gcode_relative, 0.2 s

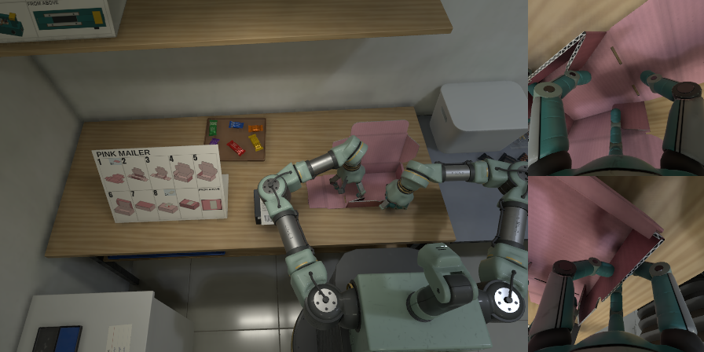R 424 -82 26, 4 11 -99, -100 -1 -4, 0, tips 0 -11 131, 5 4 132, -4 3 132. L 500 47 44, 0 -14 -99, -1 99 -14, 79, tips 0 47 146, 41 -24 146, -41 -24 147. Base. Camera -113 335 1192, 50 2 -86, -2 -100 -4

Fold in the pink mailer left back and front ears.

T1 G91 G1 X0.0 Y0.0 Z0.0 A0.0 B0.0 C0.0 S16.3
T2 G91 G1 X0.0 Y0.7 Z-0.4 A0.0 B0.0 C0.0 S80.4
T2 M100 (index) 0.4 1.2 0.4
